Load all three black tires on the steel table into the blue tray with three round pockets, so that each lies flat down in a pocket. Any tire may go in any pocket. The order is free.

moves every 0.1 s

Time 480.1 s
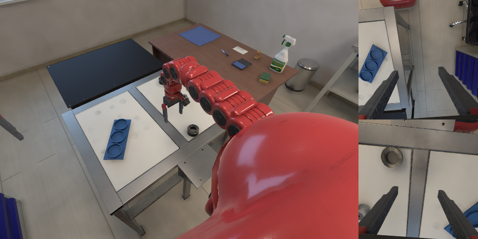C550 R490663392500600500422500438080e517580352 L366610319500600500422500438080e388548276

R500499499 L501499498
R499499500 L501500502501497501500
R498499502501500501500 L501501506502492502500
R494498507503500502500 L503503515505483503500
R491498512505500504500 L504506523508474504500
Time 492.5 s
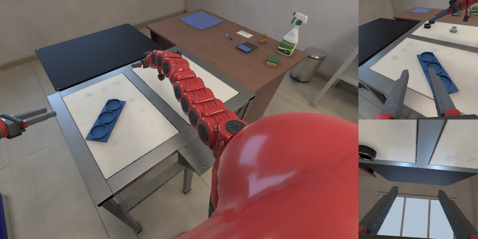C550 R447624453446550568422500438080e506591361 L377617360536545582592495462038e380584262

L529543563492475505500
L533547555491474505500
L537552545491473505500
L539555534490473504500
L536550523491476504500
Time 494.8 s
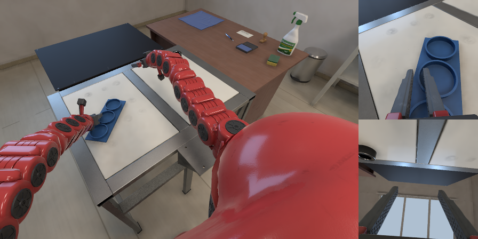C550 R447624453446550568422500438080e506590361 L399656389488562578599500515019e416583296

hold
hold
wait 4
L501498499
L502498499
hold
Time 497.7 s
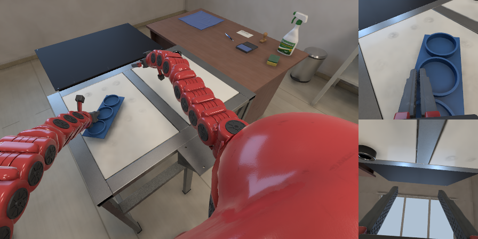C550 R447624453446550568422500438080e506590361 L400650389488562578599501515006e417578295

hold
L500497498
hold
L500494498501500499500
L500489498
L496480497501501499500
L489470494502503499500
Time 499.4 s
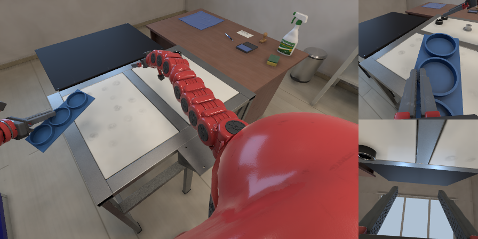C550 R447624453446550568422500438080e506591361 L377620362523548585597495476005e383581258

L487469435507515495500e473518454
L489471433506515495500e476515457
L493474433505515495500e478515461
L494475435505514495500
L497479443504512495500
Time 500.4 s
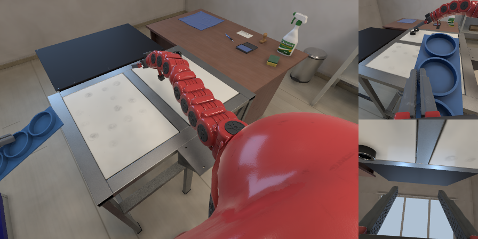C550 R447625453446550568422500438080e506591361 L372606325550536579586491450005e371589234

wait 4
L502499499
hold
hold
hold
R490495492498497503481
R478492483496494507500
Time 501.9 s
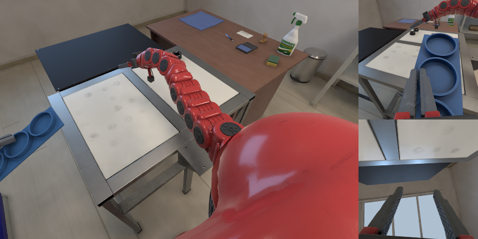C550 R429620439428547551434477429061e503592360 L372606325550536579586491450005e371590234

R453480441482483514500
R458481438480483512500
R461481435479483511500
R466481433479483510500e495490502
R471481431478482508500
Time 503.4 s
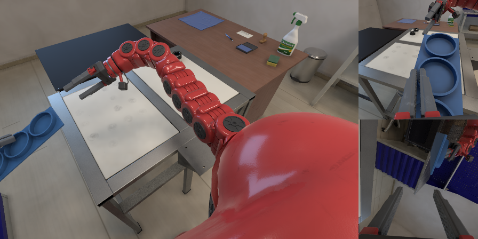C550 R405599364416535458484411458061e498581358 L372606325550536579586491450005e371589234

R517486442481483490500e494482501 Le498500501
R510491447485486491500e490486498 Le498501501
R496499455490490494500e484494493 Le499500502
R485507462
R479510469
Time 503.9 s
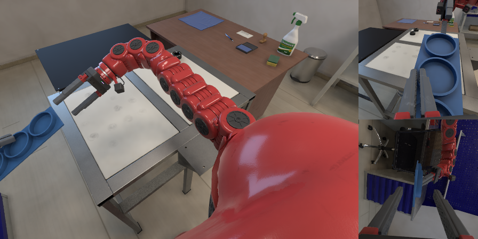C550 R408595342431531435480405476061e495577357 L372606325550536579586491450005e371590234

R479509475
R484507482
R489505486
R494502492
R497500496
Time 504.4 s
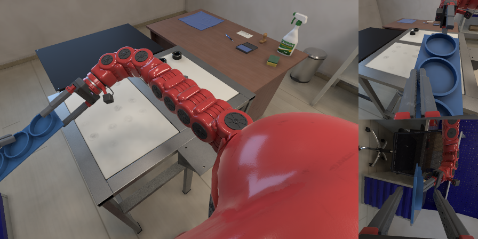C550 R401599334432531434480405476061e490579353 L372606325550536579586491450005e372590234

hold
hold
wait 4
R502499500
R503499501
hold
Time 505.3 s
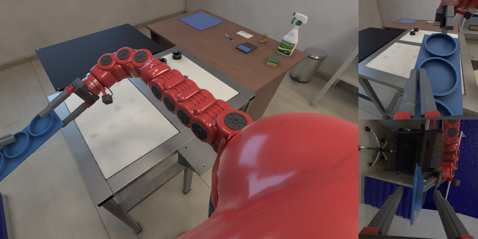C550 R401599334432531434480405476061e490579353 L372606325550536579586491450005e372590234

hold
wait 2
R501499499500500500460
R501499499500500500460
R501499499500500500460
R501499499500500500460
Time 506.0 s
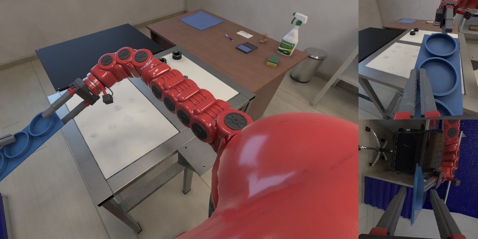C550 R401599335432531434480405476040e490579353 L372606325550536579586491450005e372590234

R501498499500500500460
hold
hold
hold
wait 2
L501499500500500500522
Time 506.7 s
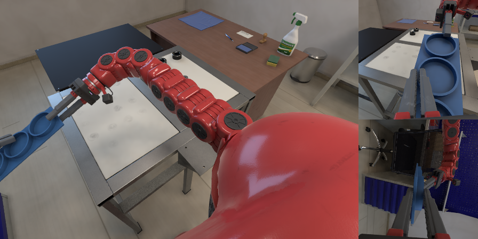C550 R401599334432531434480405476020e490579353 L372606325550535579586491450005e372590234

hold
hold
hold
hold
hold
L502497499
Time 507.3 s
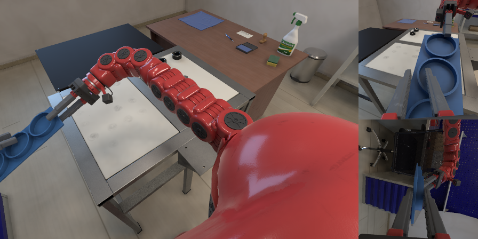C550 R401599334432532434479405476020e489578353 L372606325550535579586491450027e371590234

L502494499
L501487497
L499477495
L496467491
L492458486
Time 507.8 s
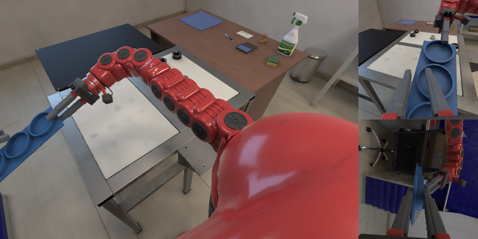C550 R401599334432532434479405476020e489579353 L371599323550536579586491450027e371587233

L491457483
L492463484
L495474488
hold
L500493497
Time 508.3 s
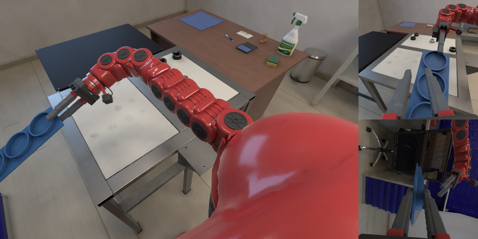C550 R401599335432532434479405476020e489579353 L368588318550536579586491450027e367578230

L501497499
hold
hold
R498500509500504501500
R494502521500509500500
R488505543500518500500
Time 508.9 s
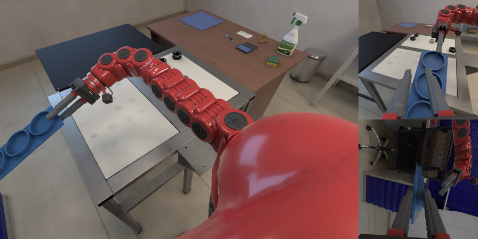C550 R400599337430532436478405476020e490579353 L368587318550535579586491450027e367578230

R485507561501525500500e508497506 Le499500501
R486508573503528501500
R490508578507528502500
R496507573514523504500
R500506567521517506500
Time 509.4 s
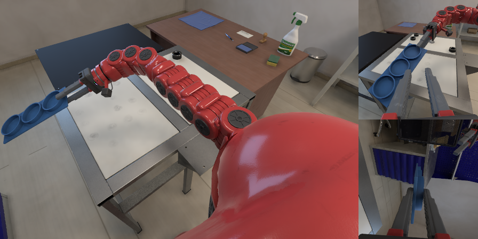C550 R394602360414534462472406480020e493577355 L368587318550535579586491450027e367577230

R504506561527512507500
R507505558530509506500
R509506555532507505500
R512505554534507503500
R515505555535507501500e504514503
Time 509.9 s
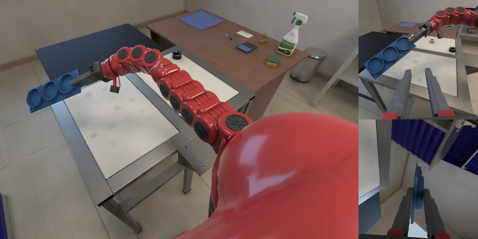C550 R396605387407536492473419447020e495583356 L368587318550535579586491450027e367577230

R518506554534506499500e504511504
R520506553534506497500
R523505553534506496500
R525505553534506494500
R528504551533505492500
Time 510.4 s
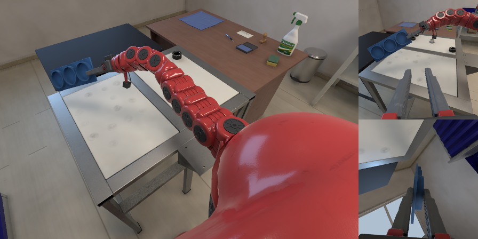C550 R403608406409538516465448422020e497587357 L368587318550535579586491450027e367578229

R530505550533505490500
R533506550532506488500e504509503
R535505548531506487500e506506502
R538504547531506485500
R541504545530505483500
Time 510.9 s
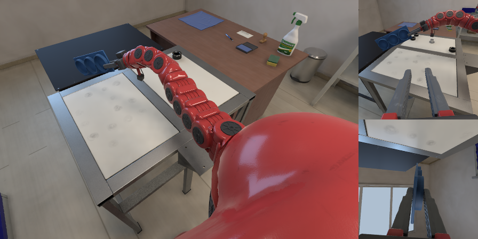C550 R416611428418540541454496411020e500590358 L368587318550535579586491450027e367578230

R543503544529505482500
R545503543527505481500
R546503540526504479500
R548504538525504477500e509499504
R550504537524504476500
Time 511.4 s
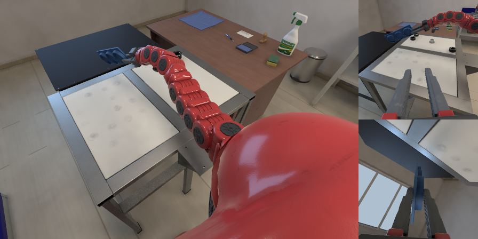C550 R433614446433542561454541421020e503591360 L368587318550535579586491450027e367578229

R551504535523504475500
R553503533521504474500
R555504530520504473500
R556503527519504473500
R557503525517504472500
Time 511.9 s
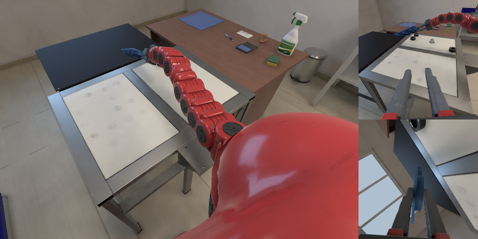C550 R454617459452544576471574440020e506592361 L368587318550535579586491450027e367578229

R558503523515504471500
R558504521513504470500
R557504518511504471500
R547503513509503475500
R536502509506502482500
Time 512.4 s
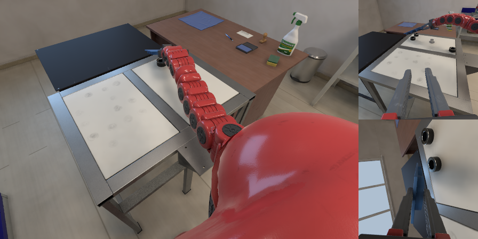C550 R476619468474545586502589454020e509594362 L368587318550535579586491450027e367578229

R521501504504501489500
hold
hold
R502499499
hold
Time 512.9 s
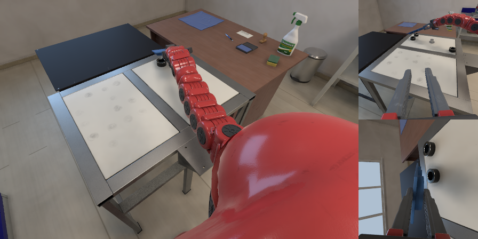C550 R481620469479544587510590457020e510595362 L368587318550535579586491450027e367578229

R501498499
R501501499
R502508498
R502516497
R502522497
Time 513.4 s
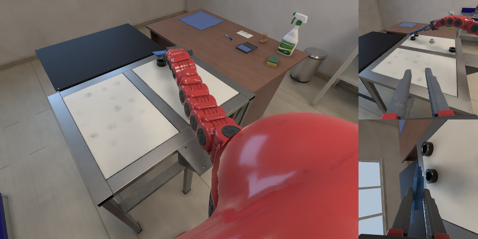C550 R481622469479544587510590457020e510596361 L368587318550535579586491450027e367578230

R502522497
R502520496500500500500
R503513492499500500500
R503504486498500499500
R505496479496500499500
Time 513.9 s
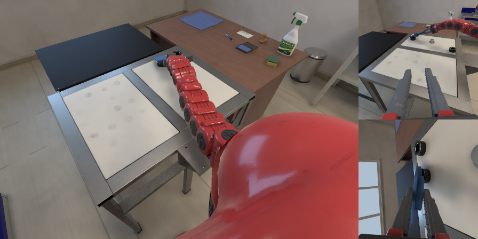C550 R482630466479546586511589455020e510602359 L368587318550535579586491450027e367578229

R507491474494500499500
R507486469493500499500
R508483465492500498500
R510482462491500498500
R509480461490500498500
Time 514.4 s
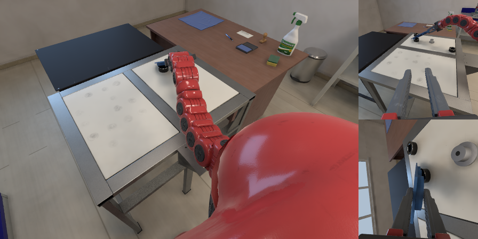C550 R485625453481557580513582445020e508604353 L368587318550535579586491450027e366578229

R510481460489500498500
R510481460489500497500
R509480462490500497500e490483490
R507480466491500498500e492480493
R505476476494500499500
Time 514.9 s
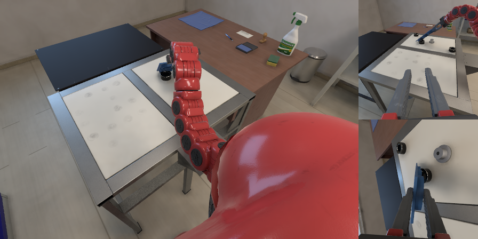C550 R489618440483567572516574434020e504598349 L368587318550535579586491450027e366578230

R503470487
R501465497
R500465501
R499471502
hold
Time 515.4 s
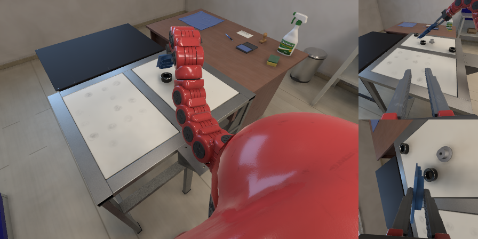C550 R489606438483570569516571432020e505588351 L368587318550535579586491450027e366578230

R500492500501500500500
hold
R501498499
hold
R501498500
R502494509504500501500
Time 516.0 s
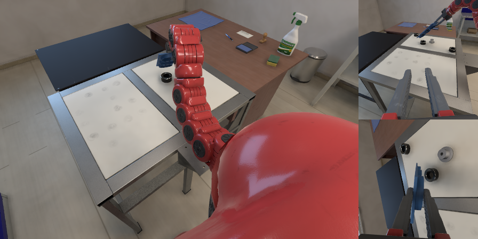C550 R489605438483570569516571432020e505587351 L368587318550535579586491450027e366578230

R504489522507500501500
R508480542514500501500
R513472559519500500500
R518465571524500500500
R521462574526500500500
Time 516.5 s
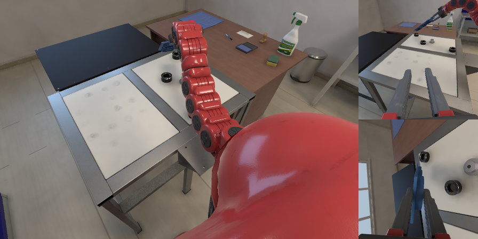C550 R491599455484558580517582445020e512584358 L368587318550535579586491450027e366578230

R524460572527501500500
R526461566526501500500e519476525
R525464554523502501500e511476522
R521471541518502501500e503472518
R516480524512502502500e499475511 Le500499502
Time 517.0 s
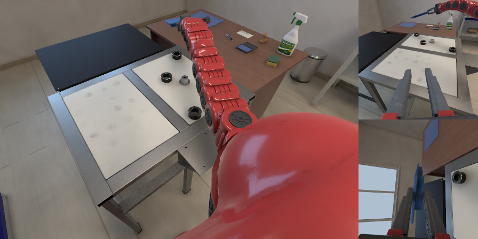C550 R501586482485527595516596475020e520575367 L368587318550535579586491450027e366578229

R510485511
hold
hold
R501496498 L501499498
hold
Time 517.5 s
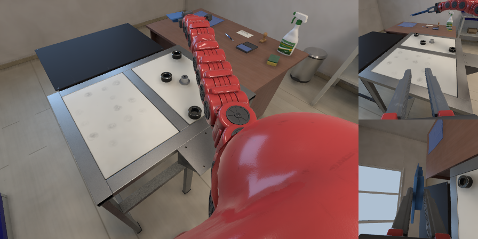C550 R502583484486524596515596478020e520570369 L368586318550535579586491450027e366577229

hold
R501498498 L501499499
R500501498 L501503499
R500507498e497506501 L500508499e499507501
R500515498502500500500e497513501 L500516499e500515501
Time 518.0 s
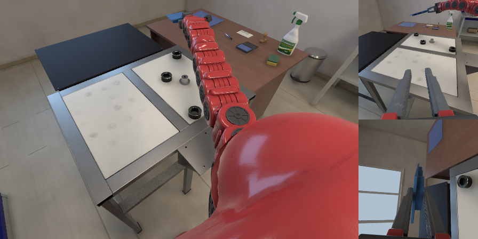C550 R502583484486524596515596478020e520570369 L368587318550535579586491450027e366577229

R501522498e498521501 L500523499e499523501
R501528498e498529501 L501529499e500530501
R500533498e497534501 L501534499e500535501
R500537498e497537501 L501538498e500539501
R500534498e496534500 L501536498e501536501
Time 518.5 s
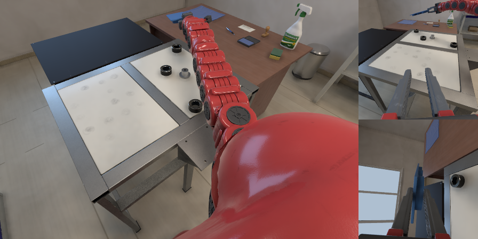C550 R502585484486523596515597479020e520570369 L368588318550535579586491450027e367577229

R501531498e497531501 L501532499e499533501
R501527498e497528501 L501529499e498530501
R501527497e498528500 L501528499e498528501
R500528498e497529500 L500530499e499530501
R500528498e498529500 L500529499e499530501
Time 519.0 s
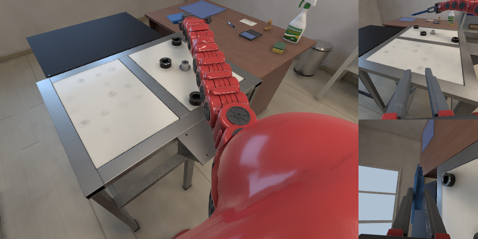C550 R502585484486523596515597479020e520571369 L368589318550535579586491450027e367577229

R500529498e497530501 L500530499e499531501
R501527498e498528500 L501528499e499529501
R501528498e498529500 L501529499e500529501
R501527498e498528500 L501528498e499529501
R501527498e497529500 L501529498e499530501
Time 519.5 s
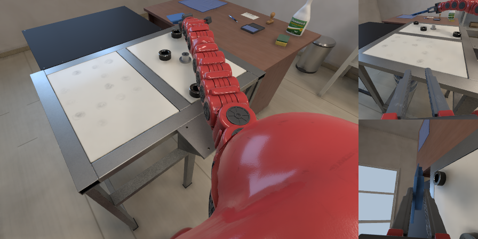C550 R502585484486523596515597479020e520572369 L368589318550535579586491450027e367579229

R500525498e497528500 L500527499e499529501
R500521498e497524500 L501523499e498525501
R500515498e498518500 L500516499e497518502
Re498509500
hold
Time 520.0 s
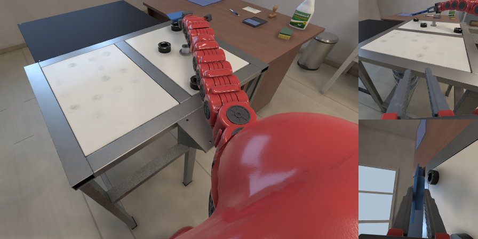C550 R502583484486523596515597479020e520570369 L368587318550535579586491450027e366577229

hold
R501499498 L501500499
hold
hold
hold
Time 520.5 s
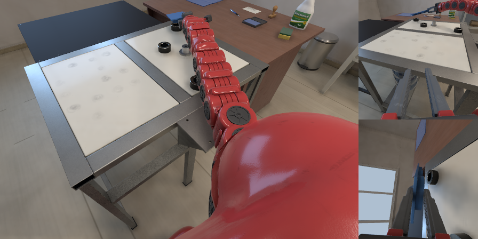C550 R502583484486523596515597479020e520571369 L368587318550535579586491450027e366578230

R506501498500497501500
R511505498499495501500
R513512498499495501500
R510518498499496500500
R507519498
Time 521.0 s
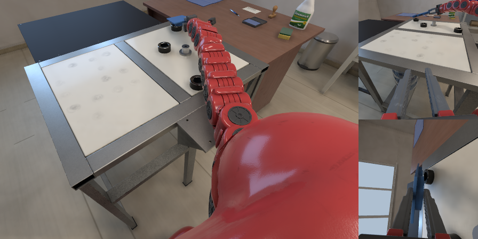C550 R505588484480525595516596478020e524572369 L368587318550535579586491450027e366578230

R506515495500498500500
R510506490499498500500
R514498486498497499500
R517495483497498499500
R520493482498498499500
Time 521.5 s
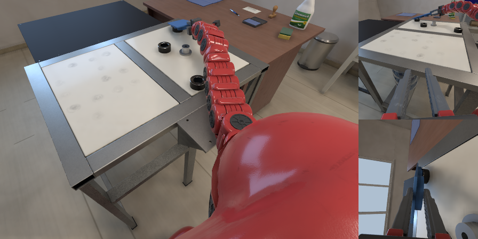C550 R510590480477529593518595475020e529580368 L368587318550536579586491450027e366578229

R523491480497498499500
R526489478496497498500
R530486475494496497500
R532484472494496497500
R534483470493496497500
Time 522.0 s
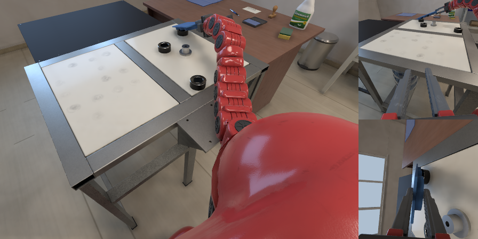C550 R520586471473537589523592468020e537581365 L368587318550535579586491450027e366578230

R534484469493496497500
R534482469493496497500
R534483469493496498500
R535483469492496498500
R535483469492496497500
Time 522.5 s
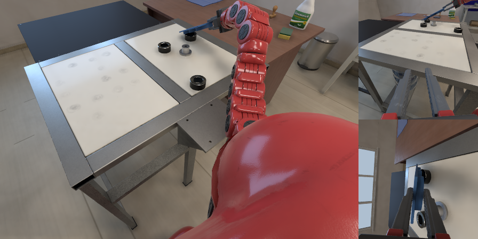C550 R533580459469548582528587460020e549575362 L368587318550535579586491450027e366578230

R535483468492496497500
R534482468492497497500
R534482467491497497500
R534483468491497497500
R533483469491497497500
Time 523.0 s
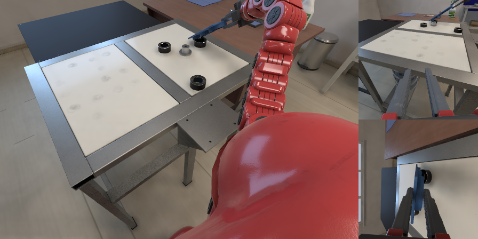C550 R544575448467558575534581452020e561564358 L368587318550535579586491450027e366578230

R529480472493497498500
R520474481
R510469491
R502464498
R499466500
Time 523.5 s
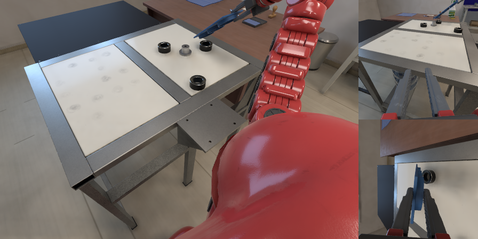C550 R551564442466564569537576447020e567550355 L368587318550535579586491450027e366578230

R499476500
R500486500
hold
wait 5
R499497499
hold
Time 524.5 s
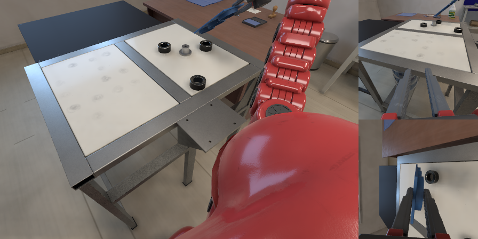C550 R551560443467564570537577447020e566543355 L368587318550535579586491450027e366578230

hold
R500496498 L500498499
R500492498e500493500 L500494499e499493501
R500486499e500487500 L500487499e499487501
R500478499e500479500 L500480498e499481501
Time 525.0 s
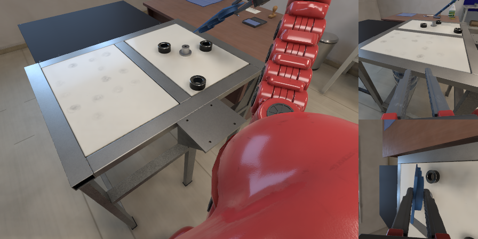C550 R551558442467564569537576447020e566542354 L368586318550536579586491450027e366576230

R501471498e500473500 L500472498e499475501
R501471498e500473501 L501472498e499474501
R500471498e499473501 L501471499e499473501
R500475499e499477502 L501476499e499476501
R500474499e499476501 L500475499e500477501
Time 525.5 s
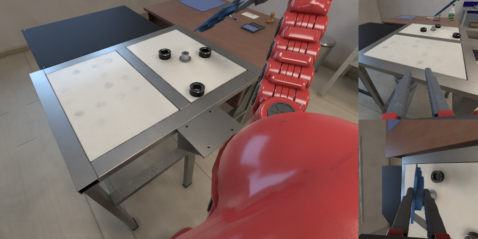C550 R551557443467564569537577447020e566541354 L368585318550536579586491450027e366576230

R500476499e500478501 L500477499e499478502
R500476498e500480501 L500478498e499479502
R500476498e500480501 L500478499e500479501
R500477498e500480502 L500478499e500479501
R500477499e500480502 L500478499e500478501
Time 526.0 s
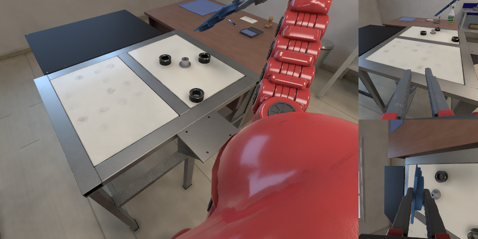C550 R551557442467564569537577447020e566540354 L368585318550535579586491450027e366576230

R500475498e500478502 L500476498e499476501
R500473499e499476501 L501475498e500476501
R500474498e499477501 L500475498e499476501
R500478498e500481502 L500479499e499480502
R500479498e500482502 L500479499e499479502
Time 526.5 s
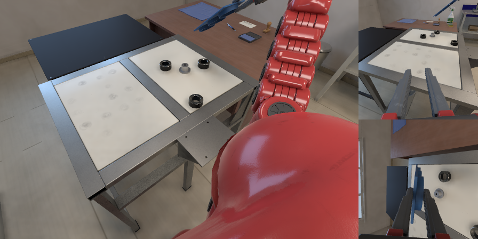C550 R551557442467564569537576447020e566540354 L368585318550536579586491450027e366576229

R500478499e500481502 L501479499e500479502
R500476499e500479502 L501477498e500478501
R500473498e500476501 L500475498e500476501
R500474498e500478501 L500476498e499477502
R500474498e500477501 L500476499e499476502
